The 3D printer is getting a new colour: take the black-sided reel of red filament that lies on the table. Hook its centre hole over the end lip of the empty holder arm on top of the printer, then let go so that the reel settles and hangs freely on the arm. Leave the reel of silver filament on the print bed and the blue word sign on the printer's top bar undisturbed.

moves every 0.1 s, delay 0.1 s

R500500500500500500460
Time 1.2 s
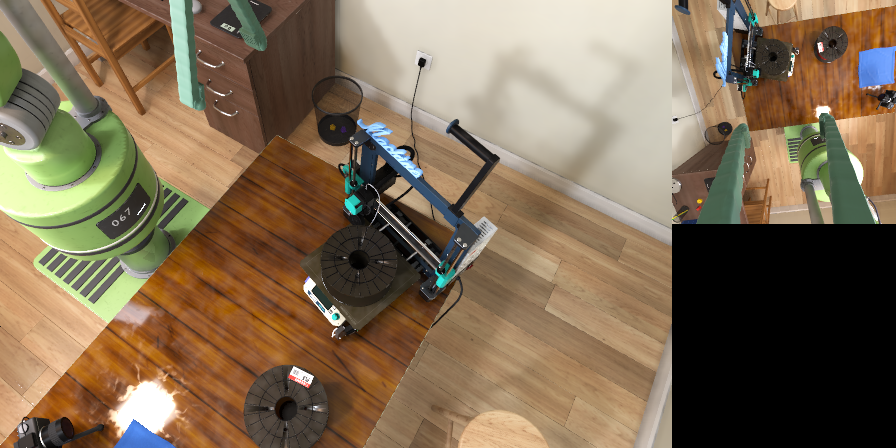C563 R454636396500600500446500416140e359568405

R500506493500500500460
R501516482500500500460
R502526472
R503532466
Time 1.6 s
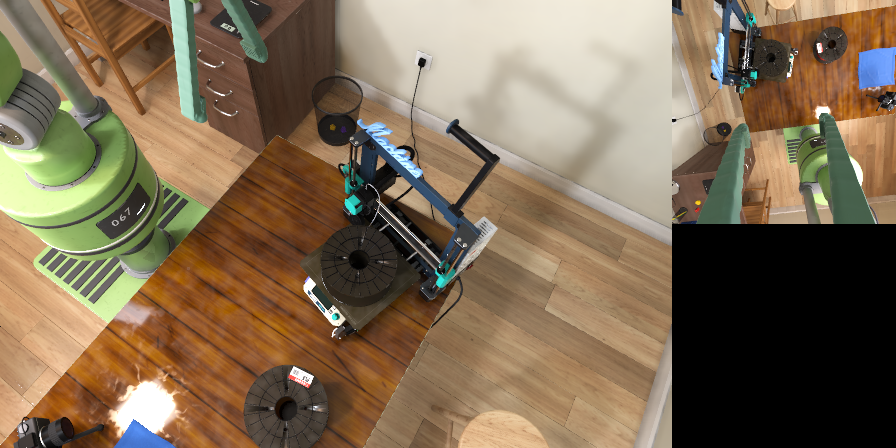C563 R455642389500600501446501416136e360568404

R503535463499500500463
R502535461
R502535461
R502536461
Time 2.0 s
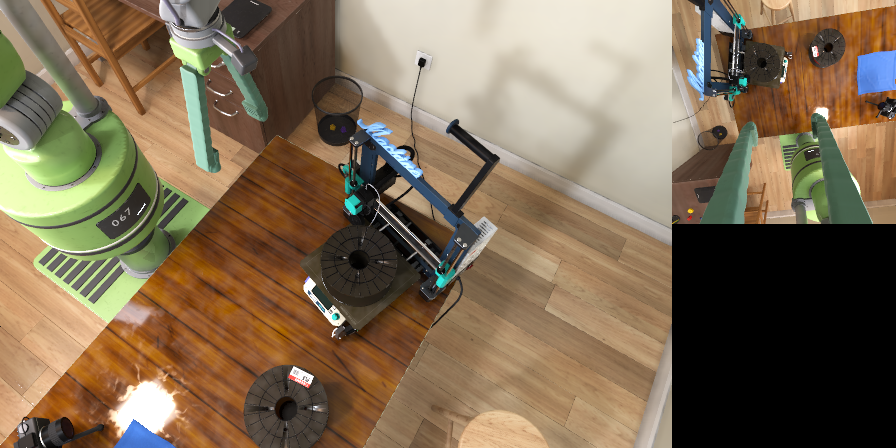C563 R456658372499600501446501416102e365569400

R502536461499501499500
R502535460
R502535460
R503535461498500500500
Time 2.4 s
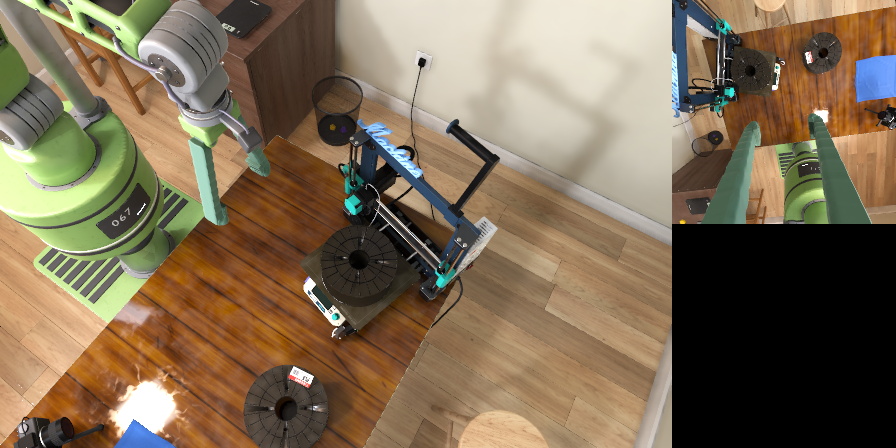C563 R457674354500600502445501416099e371572392

R503535461
R502535460
R502535460
R503535460
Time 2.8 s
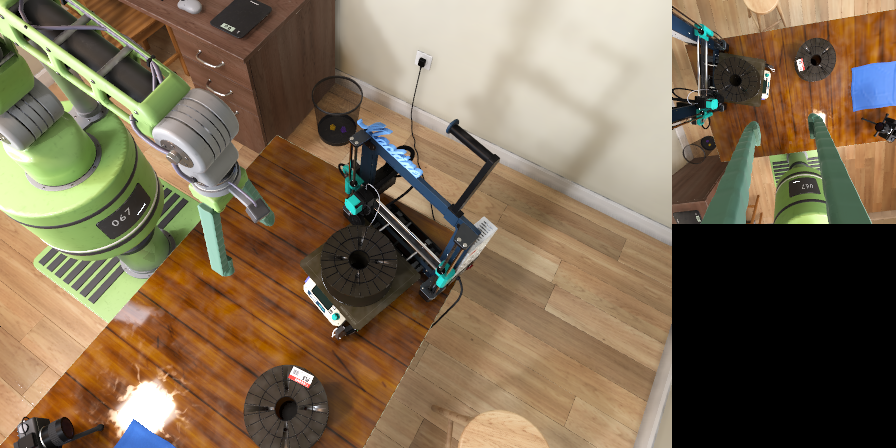C563 R458690337499600501445501416099e380577383

R503535461
R502536461
R503536461
R503536461
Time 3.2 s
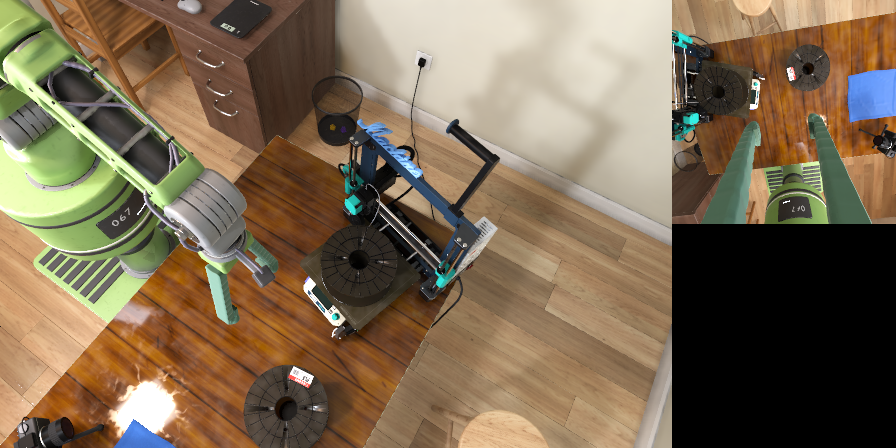C563 R459706319499600501445501416099e389586371

R503536461
R503536462
R503537462
R503538462498501499500
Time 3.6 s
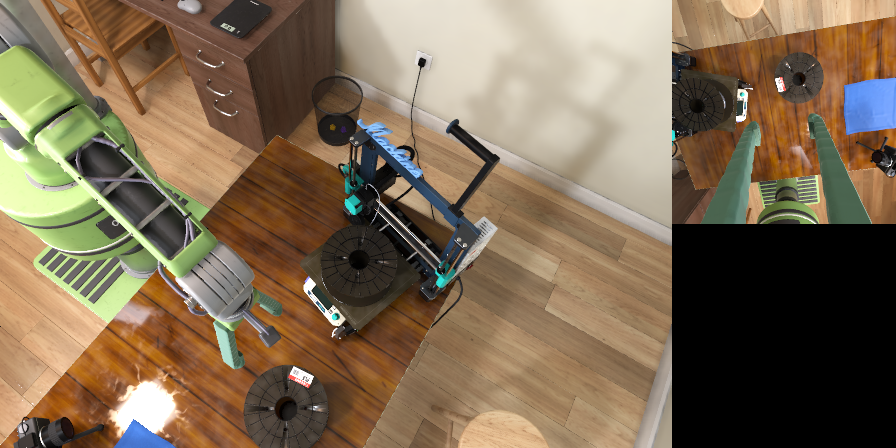C563 R461723302499600501445501416099e396598358

R503538463
R503538464
R503540465499500499500
R503541466
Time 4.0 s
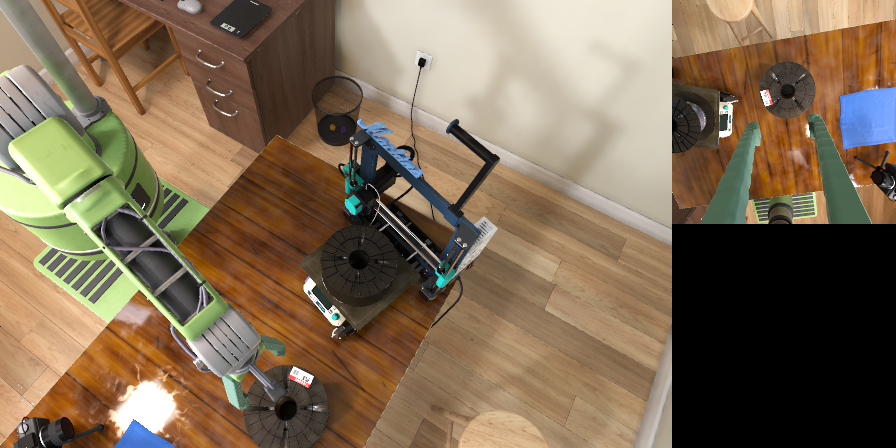C563 R462740286499600501445501417099e401613345

R503541467
R503540470
R503539473
R503536477498501499500
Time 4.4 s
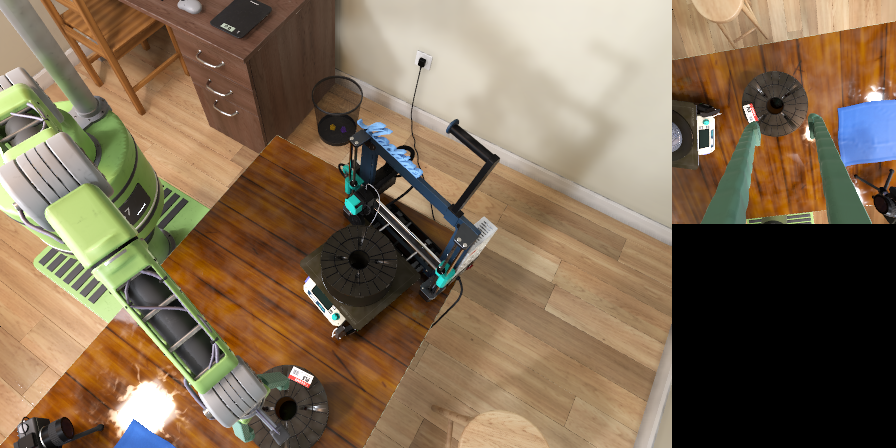C563 R462758272499600501444501417099e405633335

R503532482
R502527486
R501522490
R501518493
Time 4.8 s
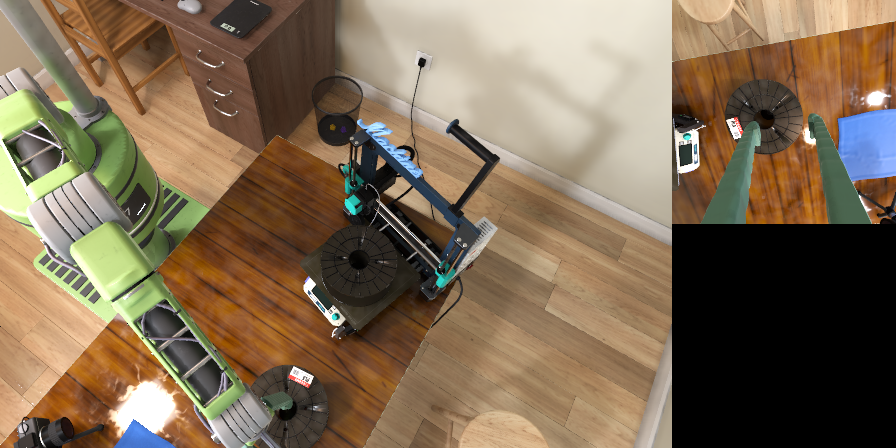C563 R463771266500600501444500417099e406646331

R502512496
hold
hold
R500501500
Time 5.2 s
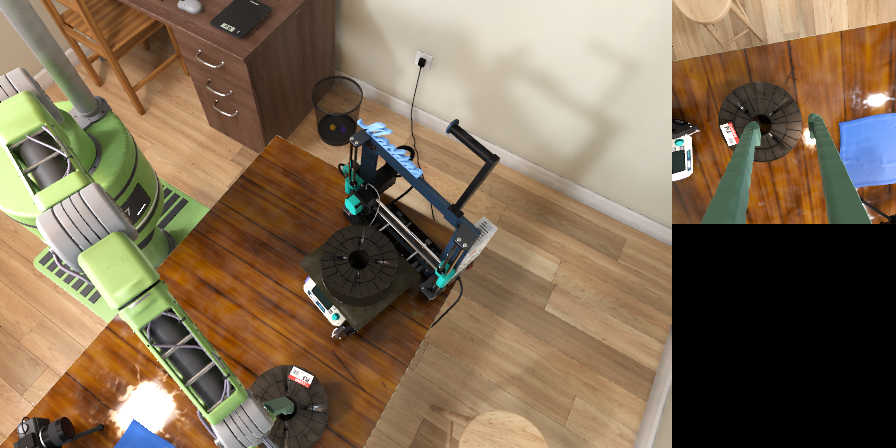C563 R463774265500600500444500417099e406649330

R499511499
R499522499
R499526499
R500525499
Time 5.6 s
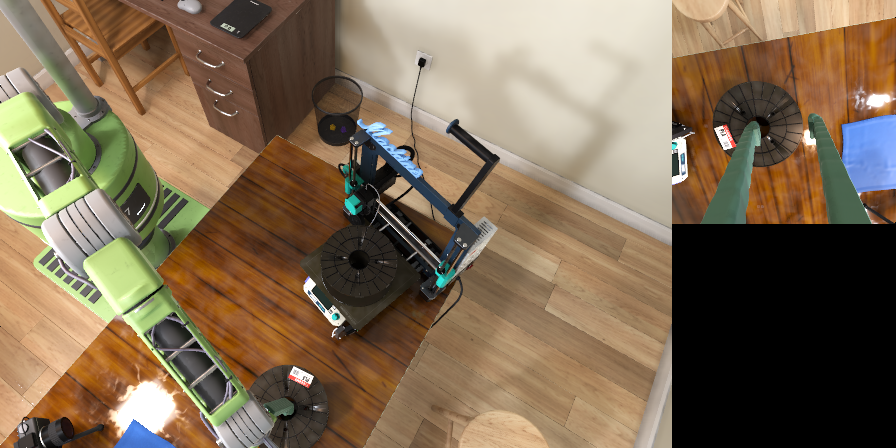C563 R463782265500600500444500417099e407655329

R500520500
R501514500
R501506500
hold
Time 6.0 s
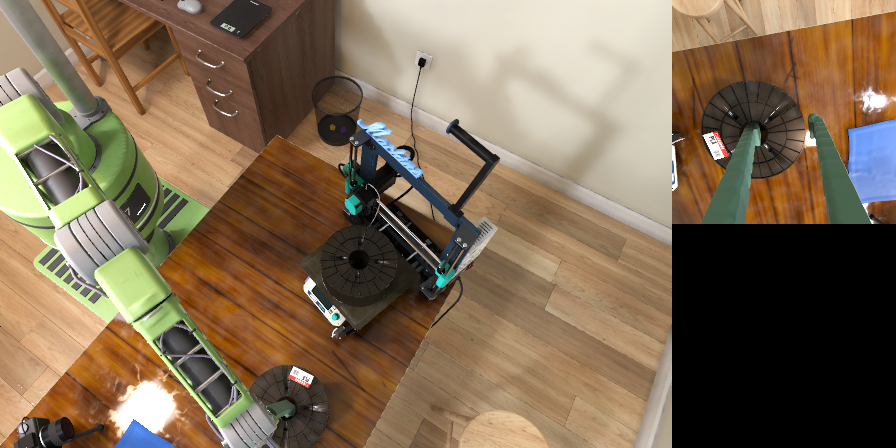C563 R463788265500600500444500417099e407660329

hold
R500500500500500500471
hold
hold
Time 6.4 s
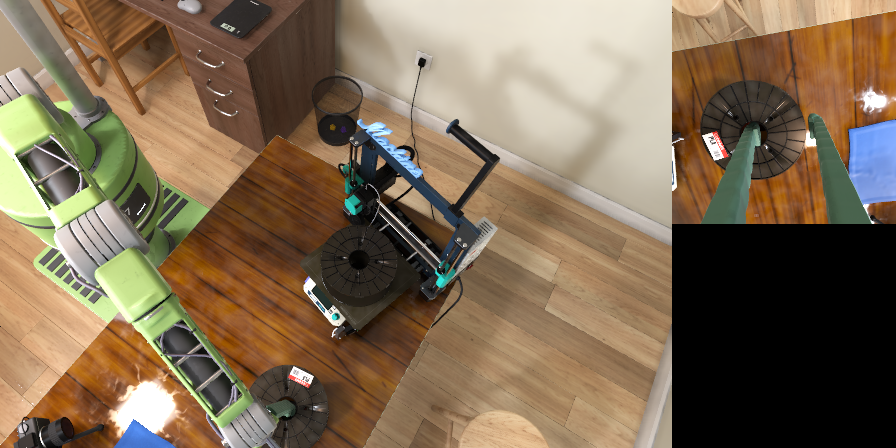C563 R463788265500600500444500417099e407660329

hold
hold
hold
hold
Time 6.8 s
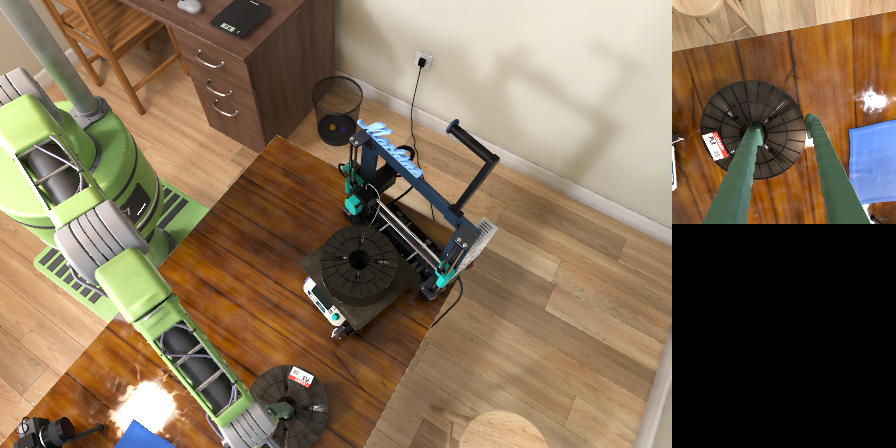C563 R463788264500600500444500417083e407660329

hold
R500500500500501500500
hold
R500499500
R499494502497500502500
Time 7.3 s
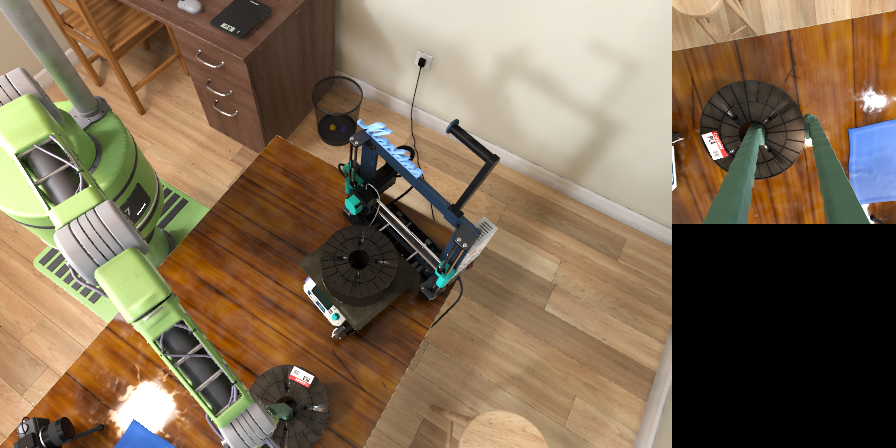C563 R463788265500600500444500417081e407660329

R498489503493500505500
R497483505490500508500
R496479506488500510500
R497478508487499510500
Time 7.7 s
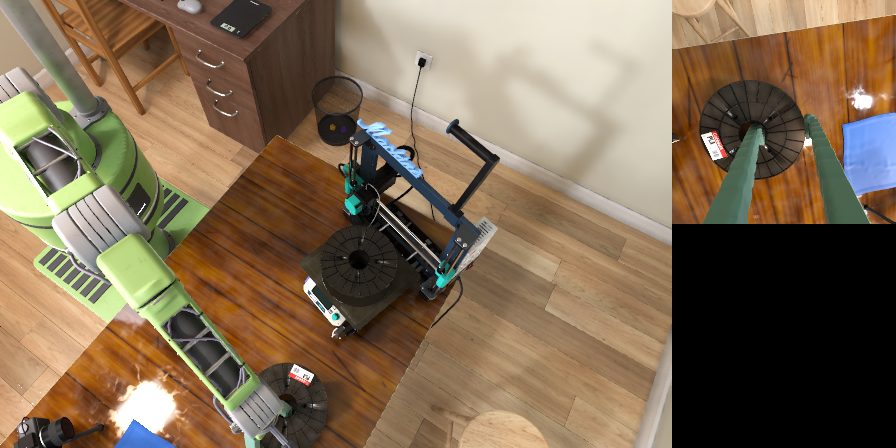C563 R462783266492599488443486419081e412648336

R497478510487499510500
R498479512487499511500
R499478513487500511500
R500479514487500510500
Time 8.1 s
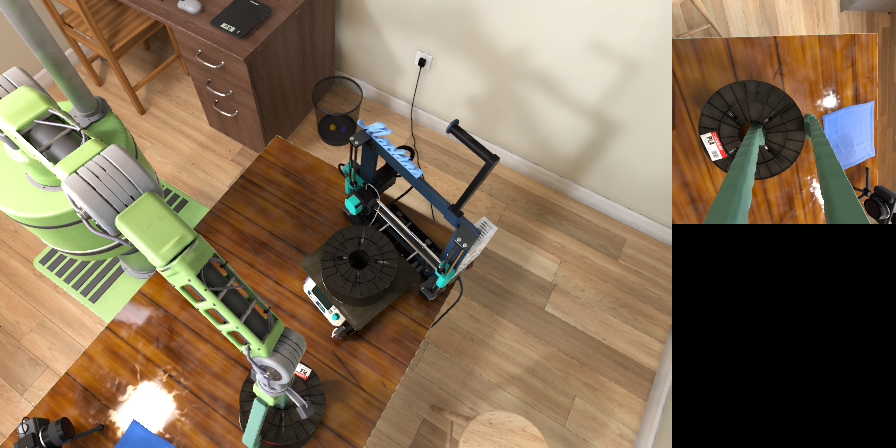C563 R461774271478592467448460425081e419640347

R501481514487500510500
R501480514488500509500
R501478514489500509500
R501474514490500508500
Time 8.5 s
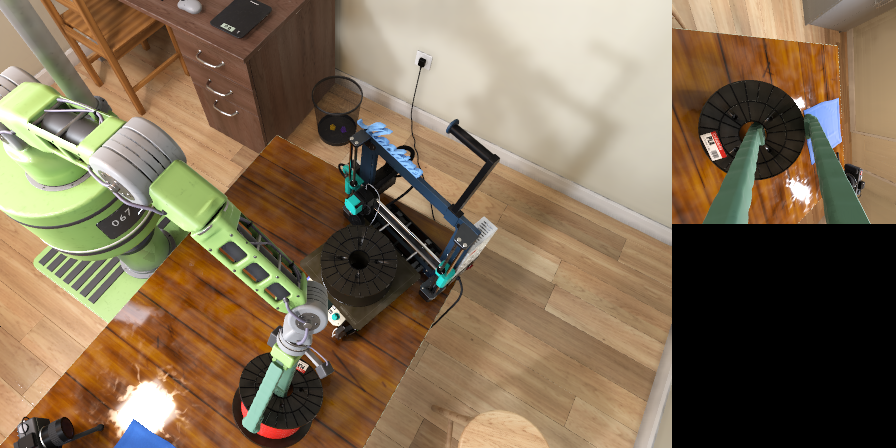C563 R461766276465578448456437436081e426640358

R502473513491500506500
R502478511493500505500
R501486509494501505500
R501493505
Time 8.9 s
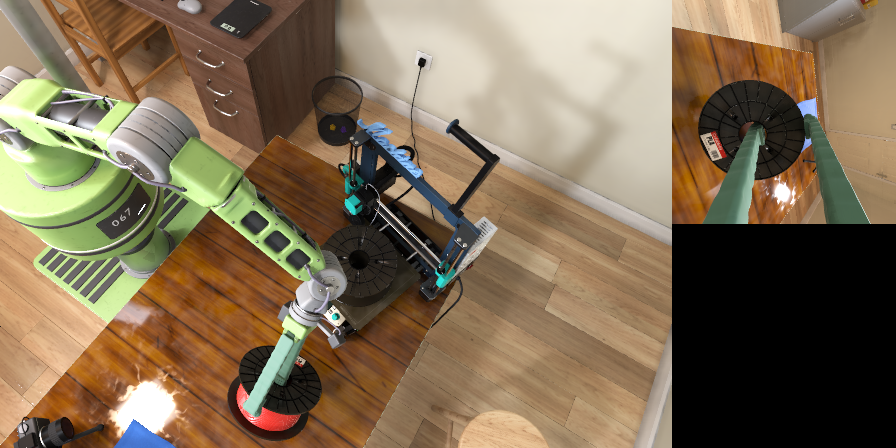C563 R462757282458566438462425445081e430640365

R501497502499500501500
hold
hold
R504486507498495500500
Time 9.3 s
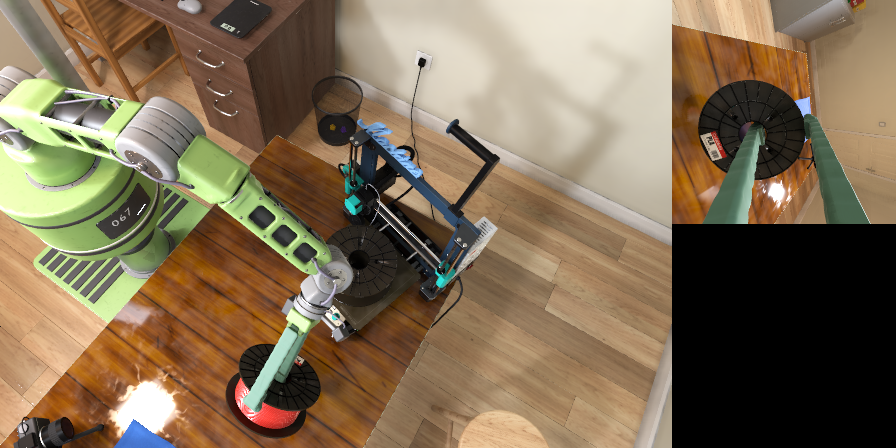C563 R462756282457564437464423447081e430641366

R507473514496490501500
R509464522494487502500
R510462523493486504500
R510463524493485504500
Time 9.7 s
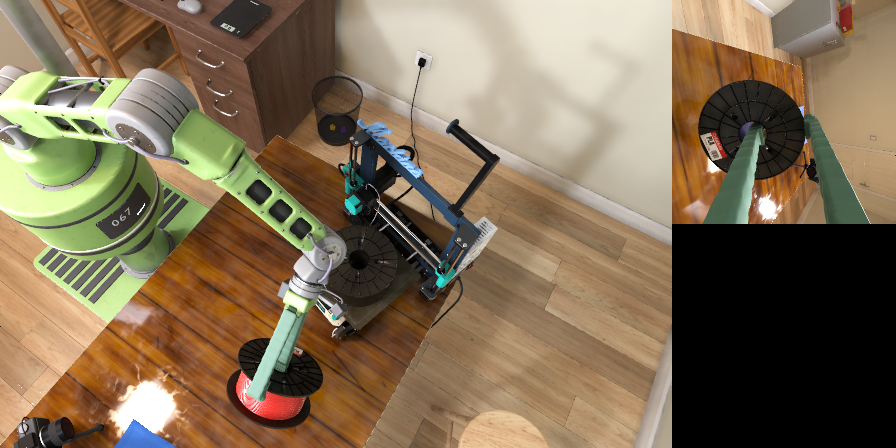C563 R465745289468557425474418449081e428626376

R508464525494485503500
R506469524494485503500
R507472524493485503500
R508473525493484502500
